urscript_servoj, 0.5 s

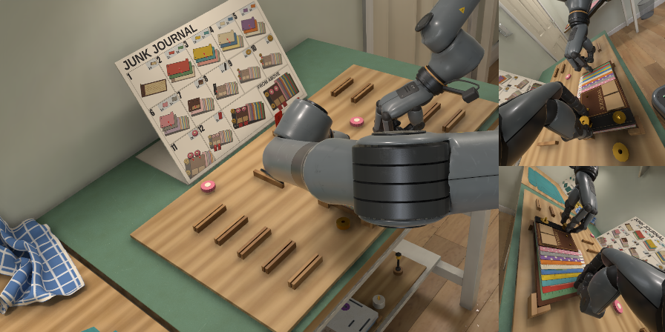R joints 114 70 -121 128 -137 25 -104, 462 -68 847, 13 9 -99, 78 61 16, 0, tips 24 44 81, 23 45 123, 6 43 75, -13 40 67. L joints 97 74 -114 103 -36 36 112, 506 107 872, 0 0 -100, -19 98 0, 20, tips 16 -24 126, 25 -60 127, 6 -62 127, -13 -40 67. Torso joints 555. Base. Camera 117 865 1581, 49 -63 -61, -84 -52 -14
servoj([1.9831, 1.2263, -2.1106, 2.2384, -2.3864, 0.4442, -1.8073]) # right
rq_move(255) # right
set_thumb([0.024, 0.044, 0.081]) # right
set_index([0.023, 0.045, 0.123]) # right
set_middle([0.006, 0.043, 0.075]) # right
set_ring([-0.013, 0.040, 0.067]) # right
servoj([1.7004, 1.2957, -1.9978, 1.8051, -0.6303, 0.6344, 1.9624]) # left
rq_move(201) # left
set_thumb([0.016, -0.024, 0.126]) # left
set_index([0.025, -0.060, 0.127]) # left
set_middle([0.006, -0.062, 0.127]) # left
set_ring([-0.013, -0.040, 0.067]) # left
set_torso([0.555])
set_base([0.000, 0.000, 0.0000])

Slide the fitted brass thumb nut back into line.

servoj([1.9812, 1.2252, -2.1107, 2.2378, -2.3881, 0.4450, -1.8071]) # right
set_thumb([0.024, 0.044, 0.080]) # right
set_index([0.023, 0.039, 0.120]) # right
set_ring([-0.013, 0.040, 0.068]) # right
servoj([1.6971, 1.2959, -1.9992, 1.8025, -0.6313, 0.6341, 1.9597]) # left
rq_move(238) # left
set_thumb([0.017, -0.030, 0.124]) # left
set_index([0.025, -0.064, 0.125]) # left
set_middle([0.006, -0.063, 0.125]) # left
set_ring([-0.013, -0.040, 0.066]) # left
set_base([0.000, 0.000, 0.0008])
